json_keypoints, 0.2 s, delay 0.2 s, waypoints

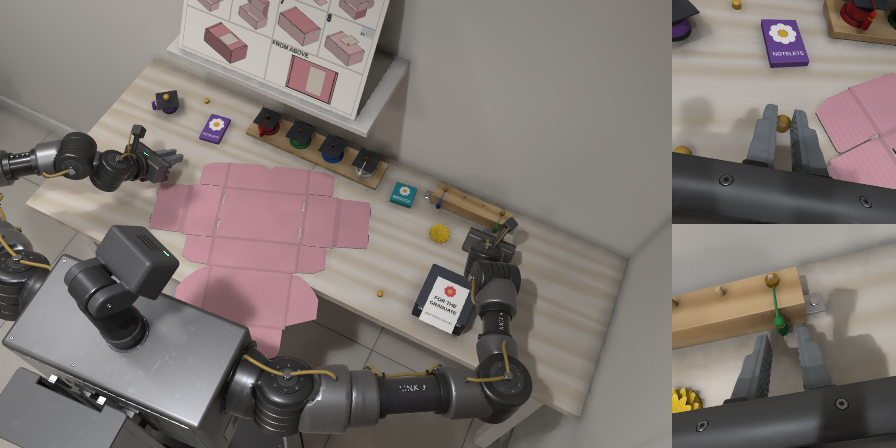R 674 -528 810, 76 -6 -64, -8 -100 0, 25. L 567 280 834, 77 -22 -59, -28 -96 0, 14. Camera -146 -412 2138, 46 16 -87, 38 -93 3
{"right": {"points": [582.4, -520.8, 886.8, 675.7, -505.4, 809.6, 672.3, -549.8, 809.5]}, "left": {"points": [474.2, 307.0, 905.6, 562.2, 264.1, 834.3, 571.6, 296.7, 834.2]}}

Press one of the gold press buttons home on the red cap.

{"right": {"points": [582.5, -522.5, 885.9, 675.8, -506.6, 808.7, 672.7, -551.0, 808.7]}, "left": {"points": [538.1, 257.7, 936.1, 627.4, 220.8, 864.2, 633.2, 240.2, 864.3]}}
